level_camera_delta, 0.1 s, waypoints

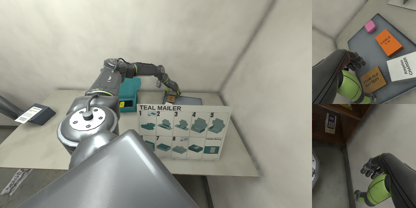R 288 836 -262, 0 100 0, 61 0 79, 42, tips 15 18 124, 21 75 125, 4 75 125, -13 76 122, -27 78 109. L 117 562 575, 0 100 6, -98 -1 18, 72, tips 15 -2 125, 21 -89 125, 4 -90 125, -13 -90 122, -28 -92 108. Base. Head 49 49. Camera 1437, 0 75 66, 100 0 0

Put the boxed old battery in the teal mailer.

R500500500500501500501t500500500i501500500m500499499r500501500l500501500 L501524501501500500498t500500500i500500500m500501500r500501500l501501501 B500500500 E496500
